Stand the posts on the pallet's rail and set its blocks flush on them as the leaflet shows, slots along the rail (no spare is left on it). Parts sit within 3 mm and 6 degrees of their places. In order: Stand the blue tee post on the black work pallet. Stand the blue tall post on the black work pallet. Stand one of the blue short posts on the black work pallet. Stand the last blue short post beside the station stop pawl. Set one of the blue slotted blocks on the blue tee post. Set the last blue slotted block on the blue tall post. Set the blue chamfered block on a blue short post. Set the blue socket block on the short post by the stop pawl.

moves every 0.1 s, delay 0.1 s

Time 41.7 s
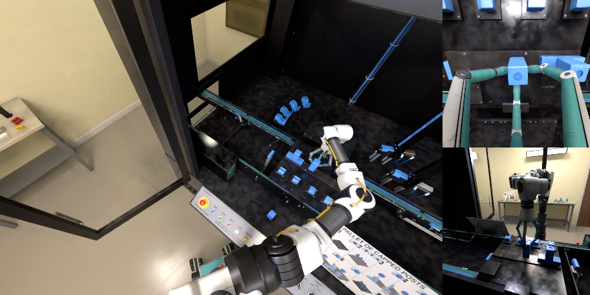C555 R647755395499600500467500594034t500477699i524515700m485510698e620673306

R499504498
R499502497501500501500
hold
R499499497
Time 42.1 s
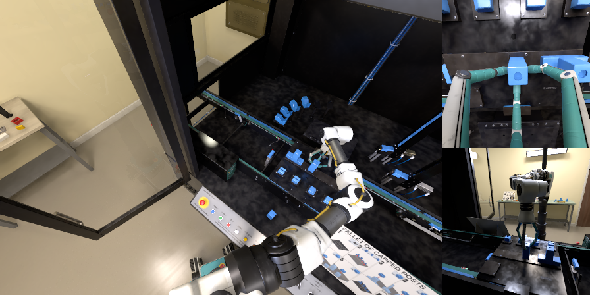C555 R647757395498600500468500595034t500477699i524515700m485510698e620673306

hold
hold
Rt501508498i489491496m507496498
Rt500499500i500500501m500500501
Ri501500500m499500500
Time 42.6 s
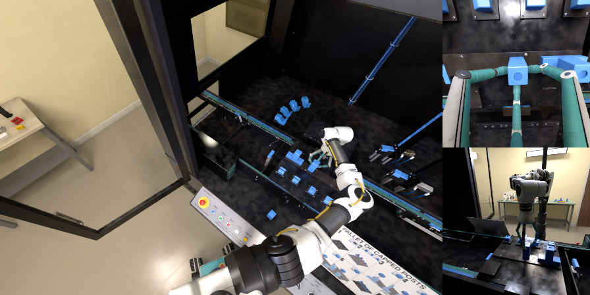C555 R647757395498600500468499595037t500476699i525516700m484511699e620673306

Rt500499500i501500500m499501500
Rt500498500i501500499m498501499
Rt500497500i502501500
Rt500491500i507503499m489505500
Rt500487500i511505500m484508501
Rt500489500i508504500m486507501
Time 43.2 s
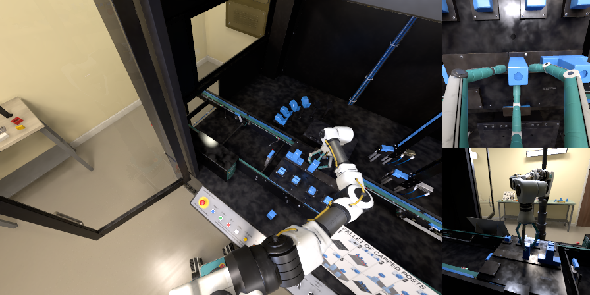C555 R647757395498600500468499595051t500468699i531519699m476515698e620673306

Ri503501500
Ri499499500
hold
R499494498m499500500
R499487498
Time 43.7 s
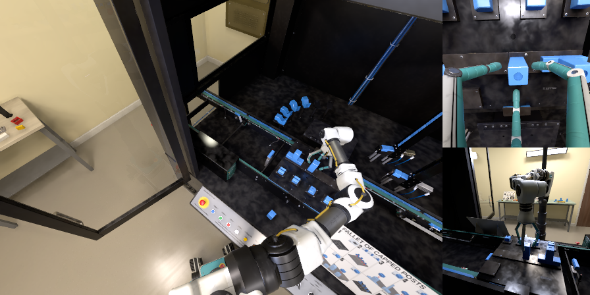C555 R647757395498600500468499595067t500460699i535521700m466520699e620673306

R496478495
R491471490
R482472480
R469481468
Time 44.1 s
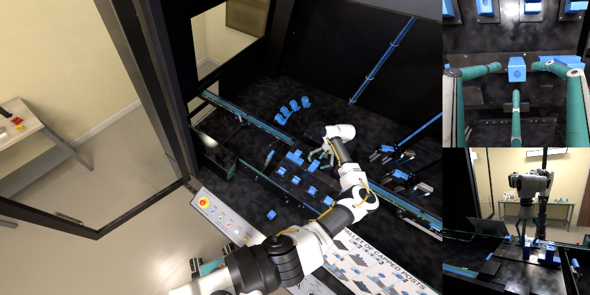C555 R646751394498600500468499595068t500460699i535521700m465520699e621670304

R458492459
R451502453500501500500e512439470
R449508452500502500500e506449476
R449512451499503501500e502458480
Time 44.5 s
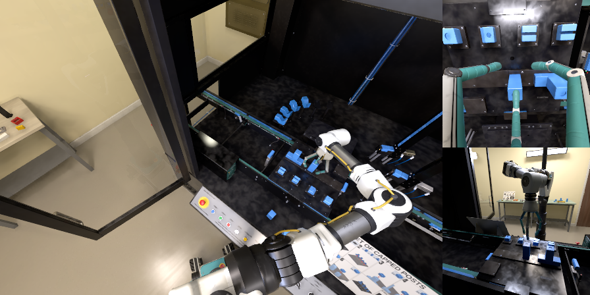C555 R631749380500600501469499595068t500460699i535521700m465520699e628645291

R451513451499504501500e500464482
R452513451e498469486
R452512453500503501500
R452512453500503501500
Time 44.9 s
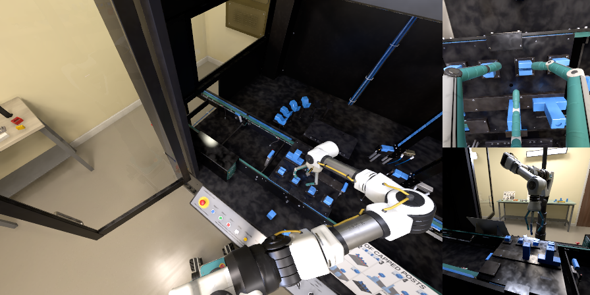C555 R616753366500600500472500596068t500460699i535521700m465520699e628635286

R452513453500503501500
R452517454500503500500
R454523456500503500500
R456530459500503500500
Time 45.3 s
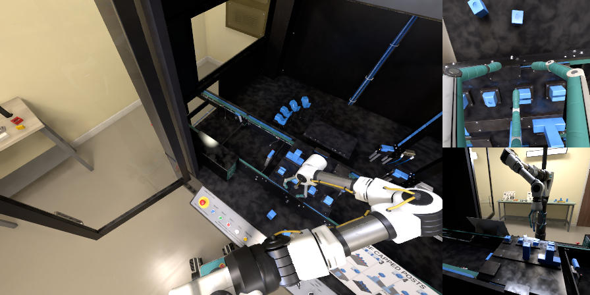C555 R599760349500600501476499597068t500460699i535521700m465520699e627627284

R460538463500503501500
R463545468500503501500
R468551472500503500500
R471555475500503500500
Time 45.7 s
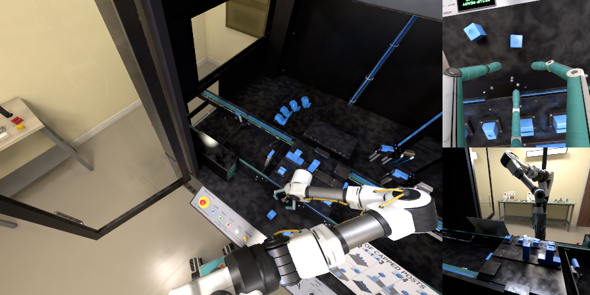C555 R587774338500600500479500598068t500460699i535521700m465520699e628636288

R476555479500503500500
R481551482
R486543487
R491534491
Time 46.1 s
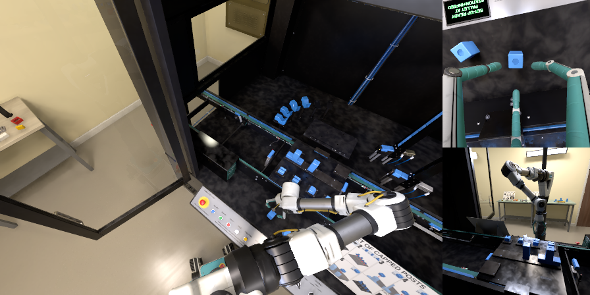C555 R580790332500600500482500598068t500460699i535521700m465520699e629650291

R495523495
hold
hold
hold
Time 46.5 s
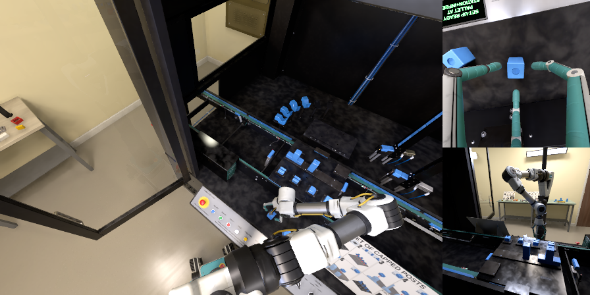C555 R579798331500600500482500598068t500460699i535521700m465520699e629659293

R499499498
hold
R499500498t500502500i498498500m502499500
R500509499t500508500i493496500m507496500
R500518499t500512500i490494500m510494500
R500521499t500512500i489494500m510494500
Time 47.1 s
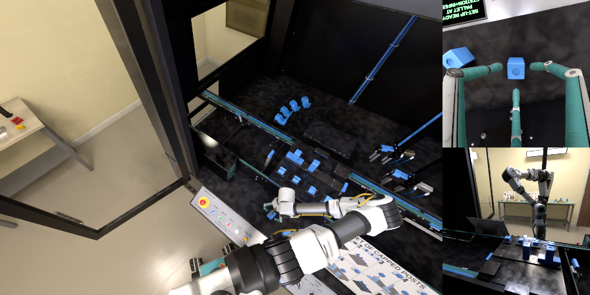C555 R579800331500600500482500598057t500465699i531518700m469517699e629660293

R500518499t500512500i489494500m510494500
R499511499t500501500i498499500m502499500
Rt500505498i492493497m507496498
Rt500511496i485487494m513493495
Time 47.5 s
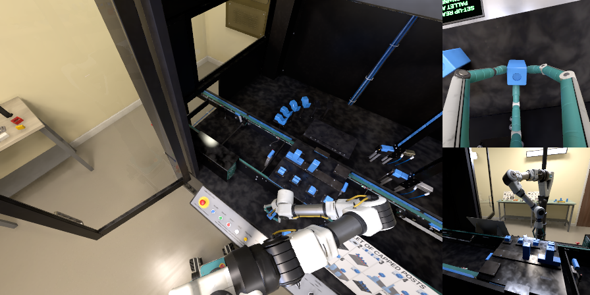C555 R579806331500600500482500598039t500473699i523515700m479512699e628666294

Rt500516495i481486492m517491493
Ri482486493m513493495
hold
Rt500514496i483485493
R499498499i483484493
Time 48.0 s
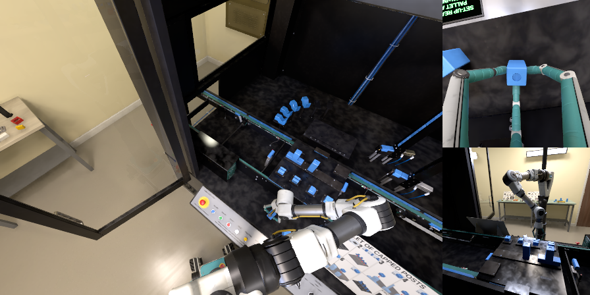C555 R579806331500600500482500598034t500475698i522515699m483510697e628666294

R500494500
R501488501
R502478503
R504468504
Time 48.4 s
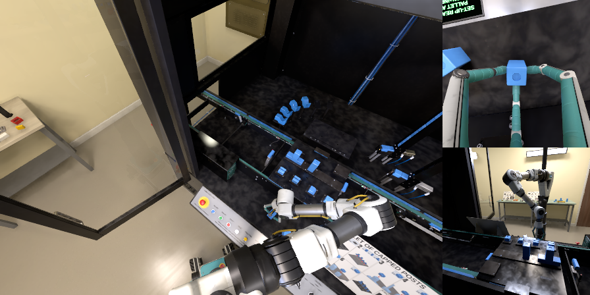C555 R579804331500600500482500598035t500475698i522514699m483510697e628665293

R508457506i484483493
R513449507
R520443508500499500500
R526442508
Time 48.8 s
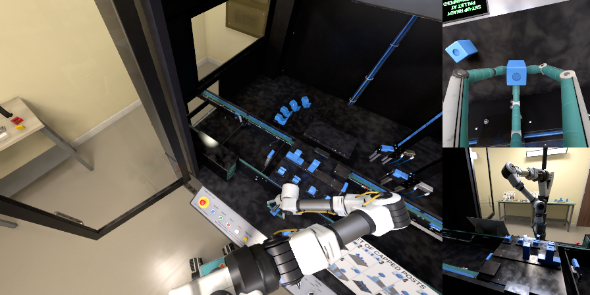C555 R582790334500600501482499598035t500474698i522514699m483510697e629653292

R532443506500497500500e496439481
R535445506499496500500i483483493m510494497
R540448507499496500500
R543452510500496500500
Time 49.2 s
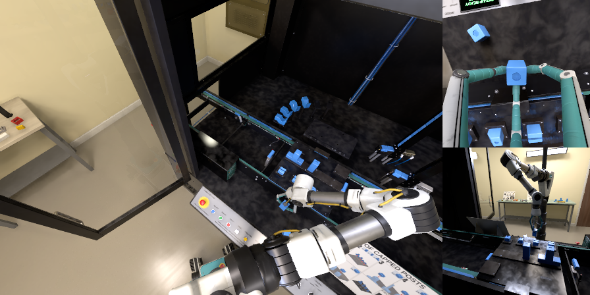C555 R593772336500600500479500598035t500474698i523513699m483510697e628632286

R547458515500496500500
R550464520500496500500
R552472526500496500500
R553479530500496500500
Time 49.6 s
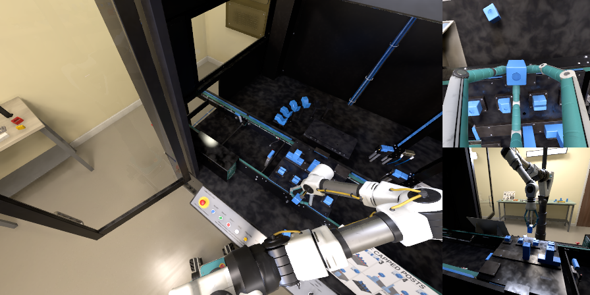C555 R612757344500600500474499596035t500474698i523513699m484510697e624617280

R554486533500496499500i484482493
R553491534500496499500
R553494535500496499500
R553496536500496499500
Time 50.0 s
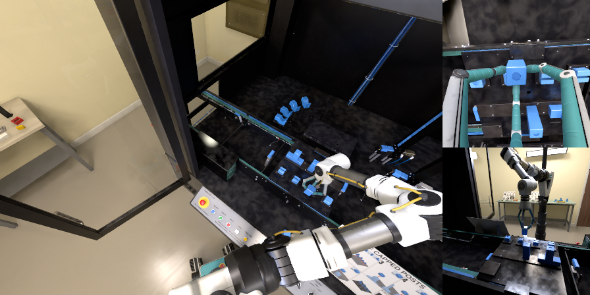C555 R631754355500600500469500595035t500474698i523512699m484509697e626623282

R553497537500496499500m508494497
R552499538500497499500
R551503538500498499500
R549509537
